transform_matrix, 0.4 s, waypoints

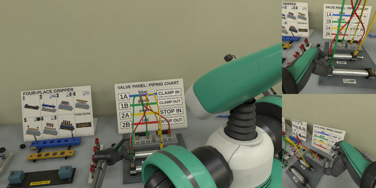R 399 -292 1193, 17 62 -76, 97 -26 1, 19, tips 17 23 107, 17 70 108, 7 44 75, -10 40 66, -21 39 59. L 450 97 968, -10 -60 -79, -99 16 0, 3, tips 16 -34 124, 16 -59 125, 6 -45 63, -11 -43 56, -22 -42 51. Base. Camera -236 436 1673, 76 -46 -45, -54 -84 -6
right matrix: 0.191 0.966 0.174 0.399 0.738 -0.259 0.624 -0.292 0.648 0.009 -0.762 1.193; gripper: 0.019; thumb: 0.017 0.023 0.107; index: 0.017 0.070 0.108; middle: 0.007 0.044 0.075; ring: -0.010 0.040 0.066; little: -0.021 0.039 0.059
left matrix: -0.124 -0.987 -0.102 0.450 -0.780 0.161 -0.605 0.097 0.613 0.005 -0.790 0.968; gripper: 0.003; thumb: 0.016 -0.034 0.124; index: 0.016 -0.059 0.125; middle: 0.006 -0.045 0.063; ring: -0.011 -0.043 0.056; little: -0.022 -0.042 0.051
base: 0.000 0.000 0.000

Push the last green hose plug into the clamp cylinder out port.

right matrix: 0.198 0.966 0.166 0.399 0.738 -0.258 0.624 -0.293 0.645 -0.001 -0.764 1.192; index: 0.016 0.070 0.108; middle: 0.006 0.044 0.074
left matrix: -0.124 -0.987 -0.103 0.451 -0.780 0.160 -0.605 0.097 0.613 0.005 -0.790 0.968; gripper: 0.000; thumb: 0.017 -0.041 0.122; index: 0.017 -0.050 0.123; little: -0.021 -0.042 0.052
